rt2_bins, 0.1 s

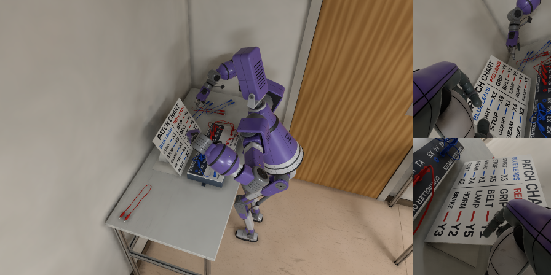R 477 -178 189, 31 -7 -95, 18 98 -1, 47, tips 15 4 123, 15 89 124, 7 43 74, -10 40 66. L 290 380 419, 16 -21 -96, -58 77 -26, 10, tips 17 -29 106, 18 -65 107, 6 -43 74, -10 -40 66. Base. Camera -98 1317 1466, 24 -67 -70, -94 -33 -1

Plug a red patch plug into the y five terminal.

0 130 111 129 123 145 125 132 128 128 128 128 128 128 128 128 128 128 128 128 128 128 128 128 128 128 227 128 128 128 128 128 128 128 128 128 128 128 128 128 128 128
